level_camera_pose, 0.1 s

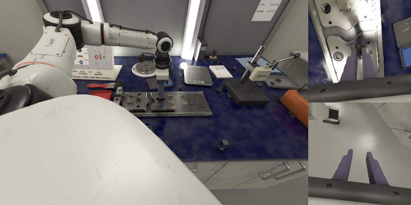R 365 307 -93, 0 100 0, 77 0 64, 35. L 33 437 477, 0 100 0, -1 0 100, 12. Base. Head 52 46. Camera 487, 0 72 70, 100 0 0
R591577227500600500577500564035 L508609369500600500499500600012 B500500500 E500500

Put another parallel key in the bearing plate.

L508609369500600500499500600027 E499500
